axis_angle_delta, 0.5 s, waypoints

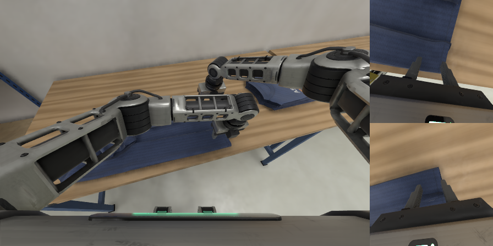R 571 -111 855, 17 4 -99, 21 -98 -1, 48. L 382 -150 854, 16 5 -99, 23 -97 -1, 48. Base. Head 0 54. Camera 113 0 1314, 58 0 -81, 0 -100 0

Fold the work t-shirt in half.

right position: -0.1 0.1 -0.3; rotation: -0.20 0.00 0.98 2.5
left position: 0.2 -1.0 -0.5; rotation: -0.59 -0.68 0.45 0.4
base: 0.1 0.0 0.0
